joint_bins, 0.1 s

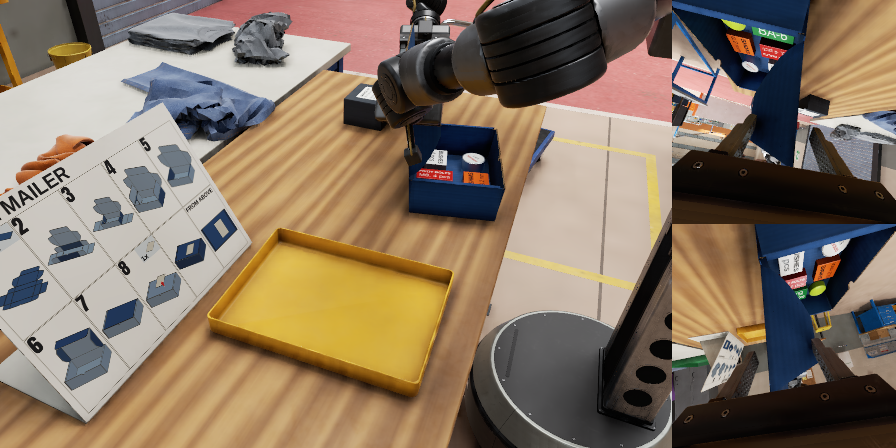R joints 72 25 -90 79 -43 31 44, 528 -4 206, -24 81 -54, -96 -26 3, 74. L joints 75 60 -106 106 -19 22 57, 483 209 205, 11 -84 -54, 99 15 -4, 74. Torso joints 875. Base. Camera 257 1106 635, 32 -73 -60, -92 -40 0

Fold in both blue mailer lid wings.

128 127 128 127 128 129 128 173 128 128 128 128 128 128 128 172 128 128 128 128
